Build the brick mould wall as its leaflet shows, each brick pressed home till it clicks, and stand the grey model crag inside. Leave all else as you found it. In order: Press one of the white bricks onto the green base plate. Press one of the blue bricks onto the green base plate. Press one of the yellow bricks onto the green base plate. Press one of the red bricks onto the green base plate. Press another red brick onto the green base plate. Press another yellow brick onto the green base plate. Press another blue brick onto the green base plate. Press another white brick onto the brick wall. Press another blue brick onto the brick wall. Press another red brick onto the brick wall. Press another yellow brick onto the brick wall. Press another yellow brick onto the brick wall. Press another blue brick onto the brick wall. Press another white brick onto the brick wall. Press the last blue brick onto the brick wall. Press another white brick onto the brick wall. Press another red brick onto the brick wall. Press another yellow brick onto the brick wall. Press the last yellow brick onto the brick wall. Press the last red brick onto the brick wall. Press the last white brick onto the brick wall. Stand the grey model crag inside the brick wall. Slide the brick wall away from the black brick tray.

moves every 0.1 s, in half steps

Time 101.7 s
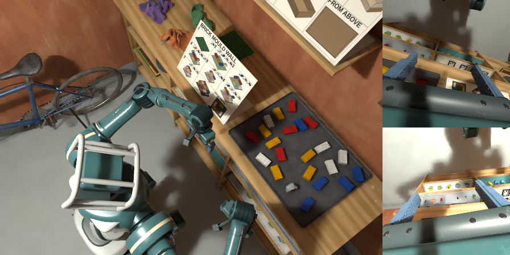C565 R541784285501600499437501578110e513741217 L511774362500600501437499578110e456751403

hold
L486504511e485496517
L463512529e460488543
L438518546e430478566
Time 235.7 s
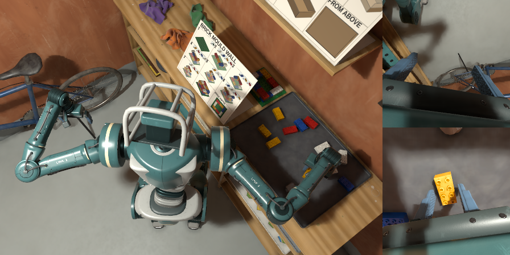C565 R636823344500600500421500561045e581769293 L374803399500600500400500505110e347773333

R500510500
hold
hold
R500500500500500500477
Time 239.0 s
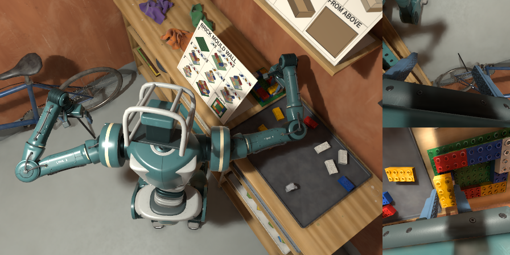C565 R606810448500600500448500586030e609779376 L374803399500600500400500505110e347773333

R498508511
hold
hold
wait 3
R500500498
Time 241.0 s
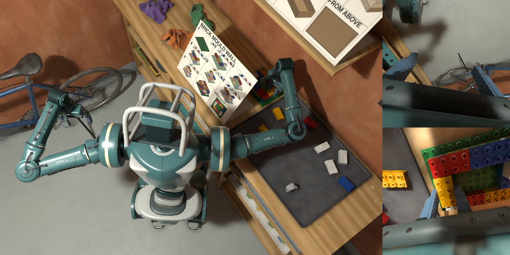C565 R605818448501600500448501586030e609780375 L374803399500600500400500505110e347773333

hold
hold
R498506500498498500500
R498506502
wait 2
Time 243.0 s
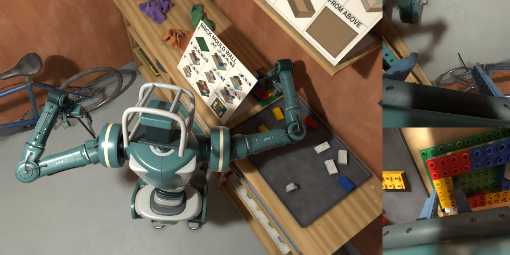C565 R605820448502600500448501585030e609781375 L373803398500600500400500505110e347773333

R500500500
hold
hold
R500500500498500500515
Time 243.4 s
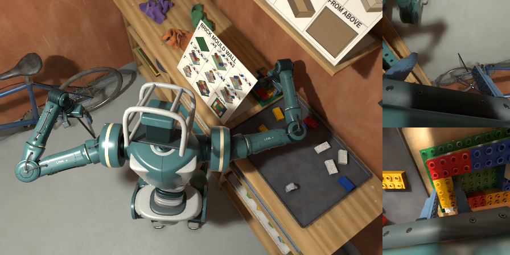C565 R605820448501600500448501585030e609781375 L374802399500600500400500505110e347773333

hold
hold
hold
R500496500
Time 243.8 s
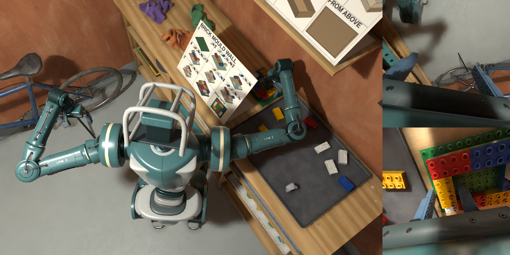C565 R605819448501600499448502585045e609781375 L374802399500600500400500505110e347773333

R500472498
R502448489
R506452460
R512474428500502500497
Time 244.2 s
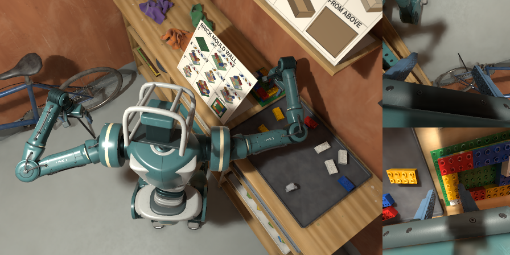C565 R606811443501600499448501585045e610779373 L374803399500600500400500505110e347773333

R511492406
R508500398500502502500
R504500397500502502500
R501500396
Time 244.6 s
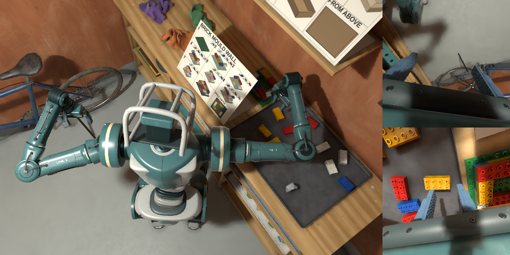C565 R608811421501600500449501586042e612772351 L374802399500600500400500505110e347773333

R495500395498502502500e482466389
R489502396498504502500
R485500397
R481500398
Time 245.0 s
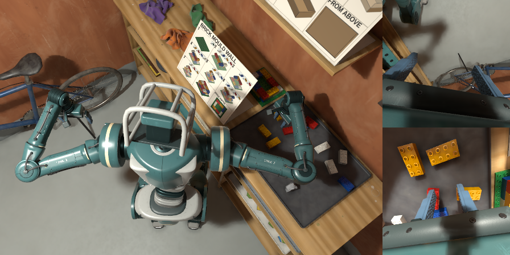C565 R606811399501600500451501587042e606765327 L374803399500600500400500505110e347773333

R476500401500502502500e447484401
R475502405e442494408
R477512427500502502500e451500428
R484520452e464500454
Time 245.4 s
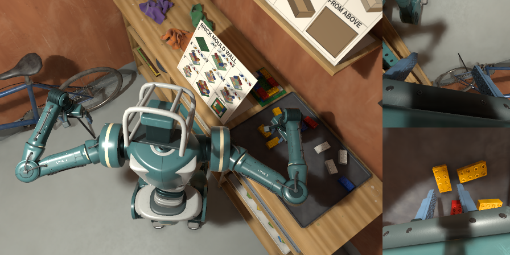C565 R601813382500600500452500588042e595763308 L373802399500600500400500505110e347773333

R494516479e483500479
Re497502495
R500500500
hold
R500502500
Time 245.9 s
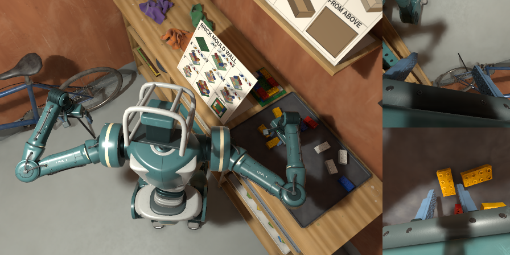C565 R600814380500600500452500587042e592763305 L374803399500600500400500505110e347773333

R500516500
R498530502
R498540502
R500542500
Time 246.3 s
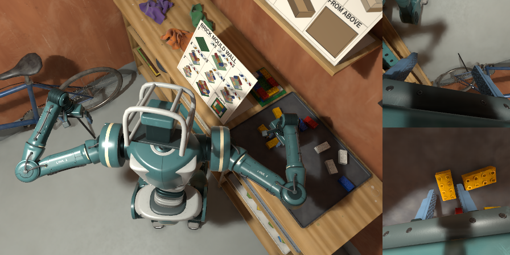C565 R600820380500600500452500587042e593763305 L374803399500600500400500505110e347773333

R500534500
R500522500
hold
hold
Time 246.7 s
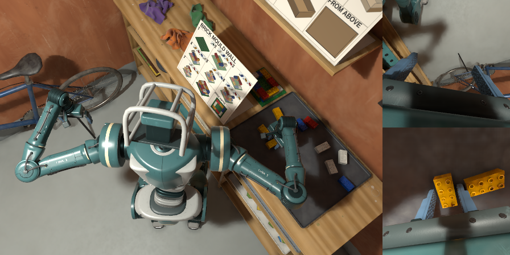C565 R600825380500600500451500587042e593763306 L374803399500600500400500505110e347773333

hold
R500500500500500500480
hold
hold
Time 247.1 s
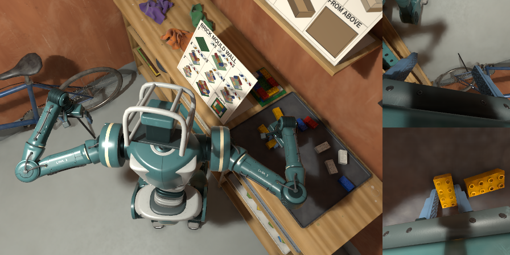C565 R600825380500600500451500587031e593763306 L374803399500600500400500505110e347773333

hold
hold
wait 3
R501466504e503506504
R505434513
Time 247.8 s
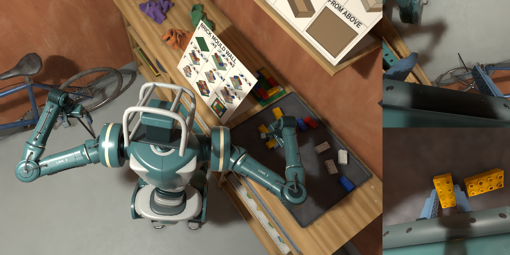C565 R600822381500600500452500587030e593763306 L374803399500600500400500505110e347773333

R514436548
R525460583
R528478607500498500500
R525486611e558522613
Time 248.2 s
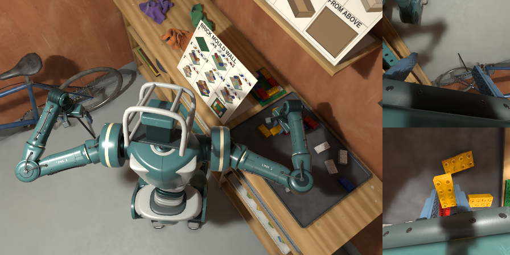C565 R605812396499600500451500587030e603764321 L374803399500600500400500505110e347773333

R519488613500498498500e549530619
R517488613e538536619
R511490614
R505488615502498500500
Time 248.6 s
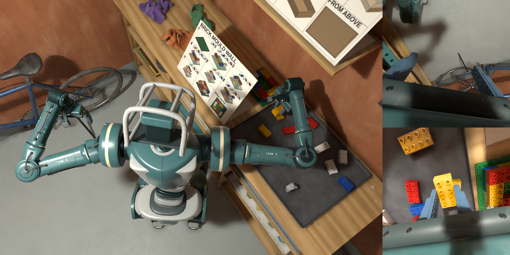C565 R608809420500600499451500587030e611771347 L374802399500600500400500505110e347773333

R499492615
R495494613502498498500
R489496615
R482496614502498498500
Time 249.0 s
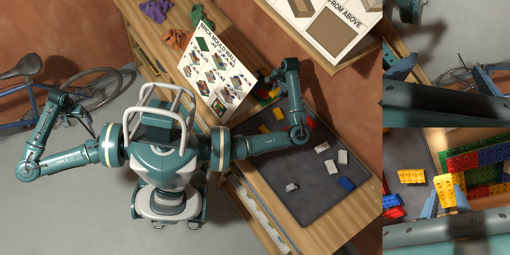C565 R606808444499600499450500586030e610779373 L374803399500600500400500505110e347773333

R478494613e462504612
R474496611502498498500
R469494610
R466500605
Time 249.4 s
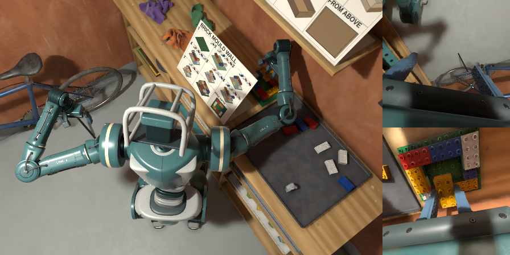C565 R600807467499600499449501586030e599779397 L374803399500600500400500505110e347773333

R473510579
R484520550
R495518526
R498510511502498500500
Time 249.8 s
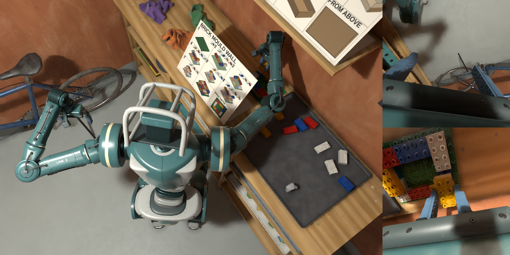C565 R596810479500600499449500586030e591778408 L374803399500600500400500505110e347773333

hold
hold
hold
R500500500
R500502500
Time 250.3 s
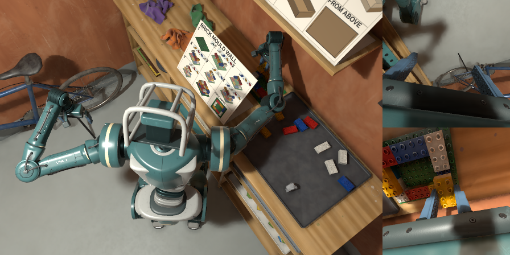C565 R596810480500600500448500585030e591778408 L374803399500600500400500505110e347773333

R498512500
R496522499500500502500
R498526498
R498526498
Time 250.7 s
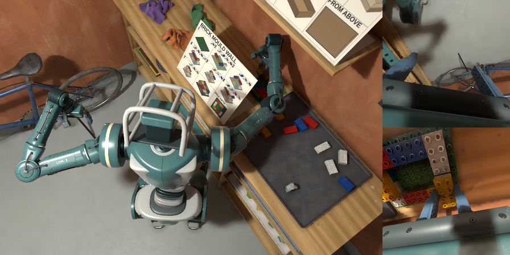C565 R595815480499600500448499585030e591780407 L374803399500600500400500505110e347773333

R498522498
R498516498
R500510500
R500508500
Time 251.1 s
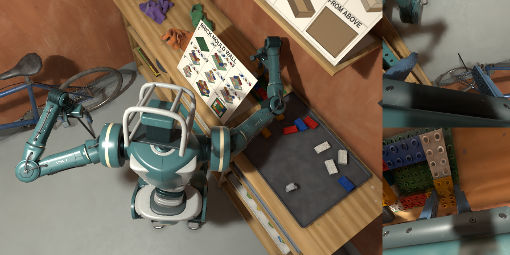C565 R595818479499600500448499585030e592782406 L374803399500600500400500505110e347773333

hold
R500504500
R500504500498500500500
hold
hold
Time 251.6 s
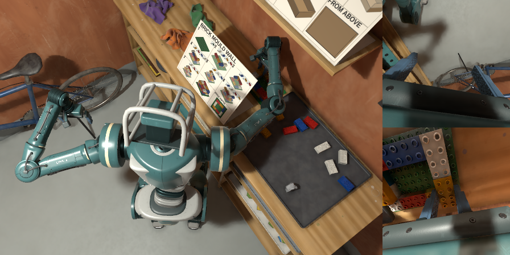C565 R595818479499600500448500585030e592782407 L374803399500600500400500505110e347773333

R500514500
R500522500
R500530500
R500538500
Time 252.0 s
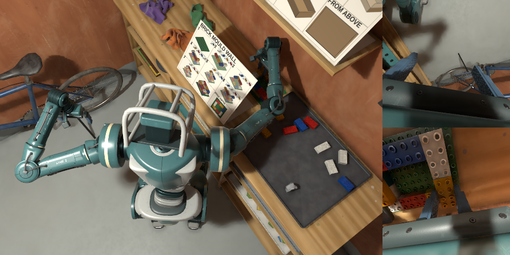C565 R595819479499600501448499585031e592783406 L373803398500600500400500505110e347773333

hold
hold
R500516500
R500506500
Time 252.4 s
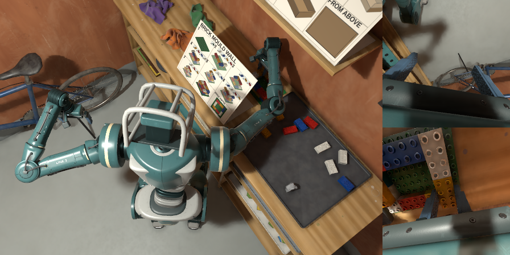C565 R595819479499600500448499585030e592783406 L373803398500600500400500505110e347773333

R500502500
hold
hold
R500502500500500500515
hold
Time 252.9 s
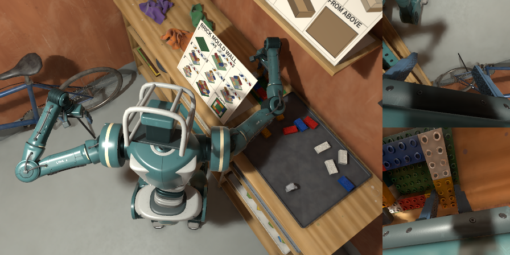C565 R595820480499600500448499585036e592783406 L374802399500600500400500505110e347773333

hold
hold
hold
hold
R500484498
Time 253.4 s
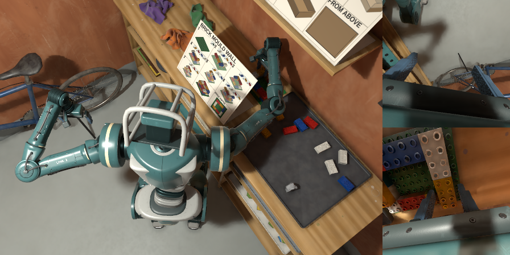C565 R595819479499600500448500585045e592783406 L374802399500600500400500505110e347773333

R501456496
R514444477500498500500
R532454445e538480457
R546474417498500500532
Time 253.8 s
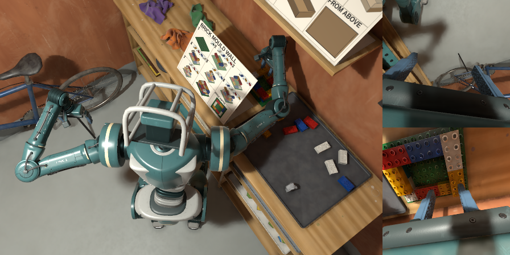C565 R599810472499600500447500585045e596780402 L374802399500600500400500505110e347773333

R550490406
R550500404
R551504402500498500500
R553504401
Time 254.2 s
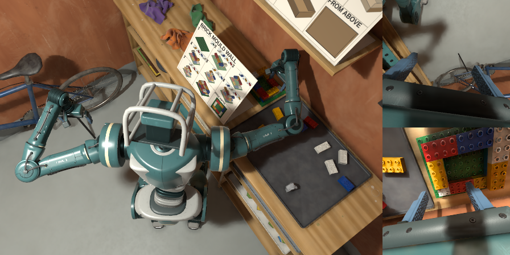C565 R610809451500600500447500584077e607780383 L374803399500600500400500505110e347773333

R553504401
R554502403
R554502403
R554502403
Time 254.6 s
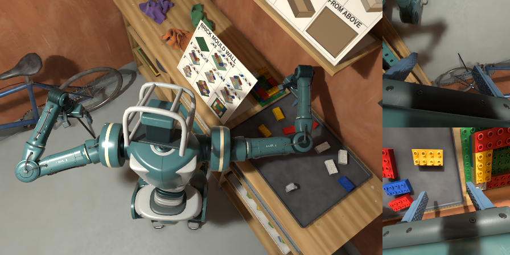C565 R622810431499600500446499584077e612776361 L374802399500600500400500505110e347773333

R552504404500498500500
R552504404
R551504408e488472419
R545510421498500498500e487484437
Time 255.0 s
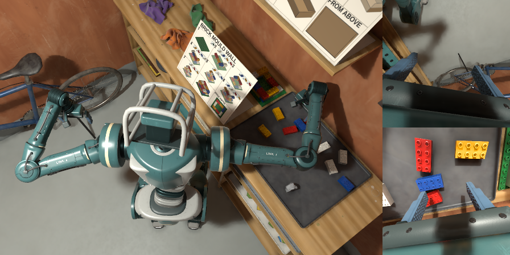C565 R633811411500600500446499584077e610768342 L374803399500600500400500505110e347773333

R534518438
R519518463
R509510484500500500500
hold
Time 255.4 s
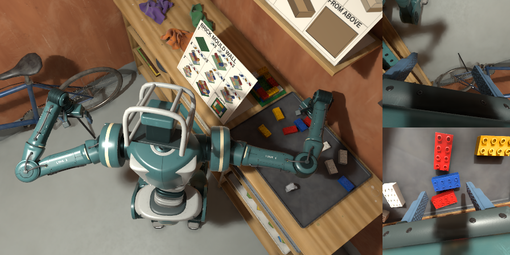C565 R637814404500600500445500584077e609766334 L374802399500600500400500505110e347773333

hold
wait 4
R498500502
hold
R500500500
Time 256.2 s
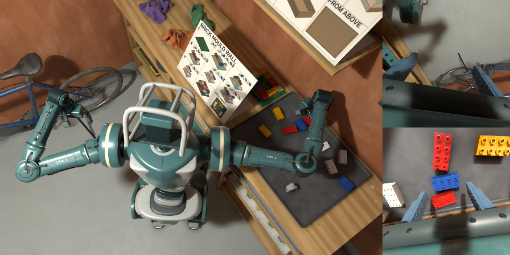C565 R636814404500600500445500584077e609767335 L374803399500600500400500505110e347773333

hold
R500502500
R498516498500504500500
R498532498500506500500
R498542498
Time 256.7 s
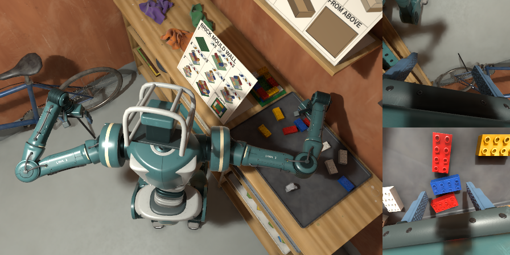C565 R636818404500600500448500585077e608766334 L374803399500600500400500505110e347773333

R500542500
R500532500
R500522500
R500510498
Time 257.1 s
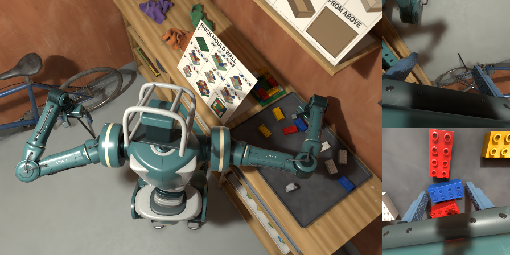C565 R636825404500600500448500585077e608766334 L374803399500600500400500505110e347773333

R500504500
R500500500
R500500500500500500477
hold
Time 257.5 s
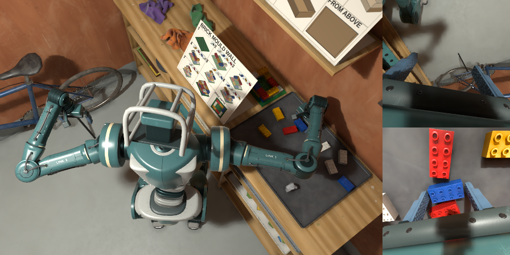C565 R636825404500600500448500585073e608766334 L374803399500600500400500505110e347773333

hold
hold
hold
hold
R500494500500500500492
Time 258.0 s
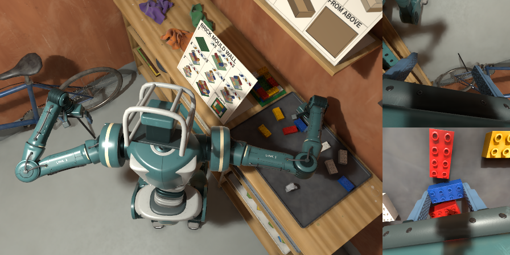C565 R636825404500600500448500585062e608766334 L374803399500600500400500505110e347773333

R499468504
R496442511
R482442540
R470454572
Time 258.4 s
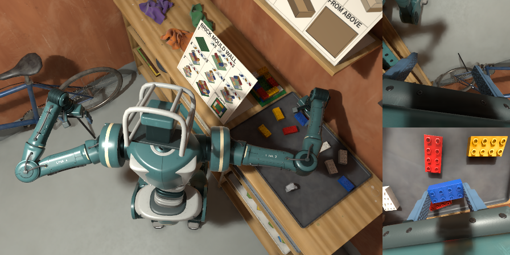C565 R634814410500600500448500585062e609767337 L374803398500600500400500505110e347773333

R463472589
R460482594
R458486596
R458486596
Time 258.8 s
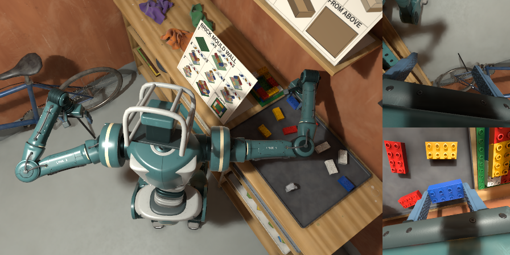C565 R625810430500600500448500585062e612774355 L374803399500600500400500505110e347773333

R459488598
R460488596e484522601
R460490594e477512599
R463496587e473506589
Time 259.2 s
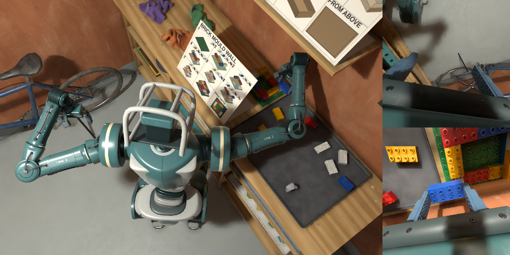C565 R616807450500600500448500585062e608779377 L374803399500600500400500505110e347773333

R473510567e478504562
R482518542
R492516520
R498508509
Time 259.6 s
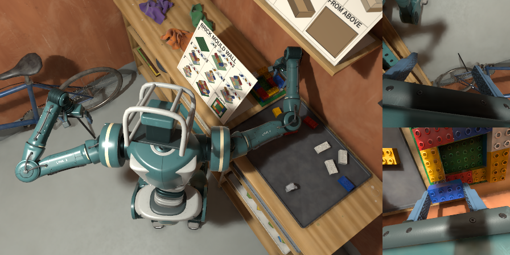C565 R613810458500600500448500585062e605780387 L374803399500600500400500505110e347773333

R498504502
hold
hold
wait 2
R502510500
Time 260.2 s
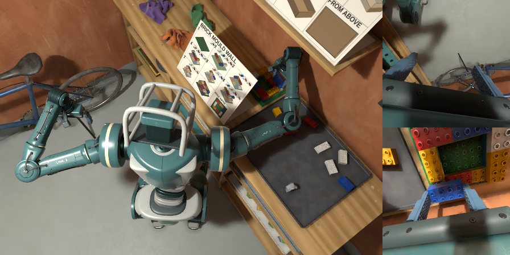C565 R613810458500600500448500585062e605780387 L374803399500600500400500505110e347773333

R504522501
R504528501
R500528500
R498522498
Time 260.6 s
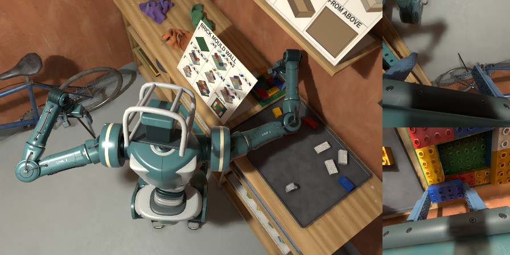C565 R613816458500600500448500585062e605782386 L374803399500600500400500505110e347773333

R498516498
R500510500
R500508500
hold
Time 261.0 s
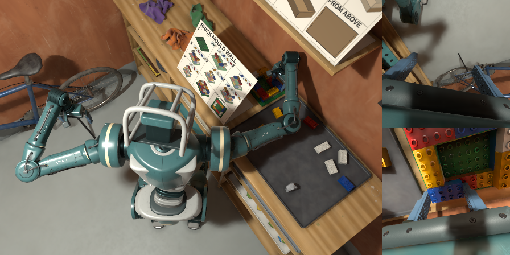C565 R613818458500600500448500585062e605782385 L374803399500600500400500505110e347773333

hold
hold
R500514500
R500522500
R500530500498500502500
